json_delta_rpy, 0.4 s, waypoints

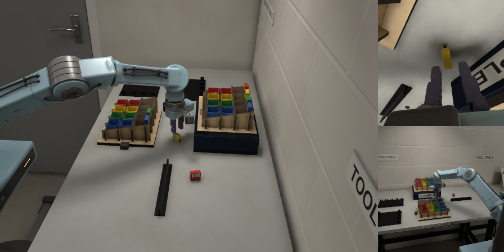R 703 211 59, 0 0 -100, 66 75 0, 24. Base. Camera 782 -785 731, -2 83 -55, 100 4 2

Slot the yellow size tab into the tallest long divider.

{"arm": {"position": {"x": 1.2, "y": 4.5, "z": -29.3}, "rotation": {"roll": -0.1, "pitch": -0.1, "yaw": -0.3}}, "base": {"forward": 0.0, "left": 0.1, "turn_left": 0.0}}
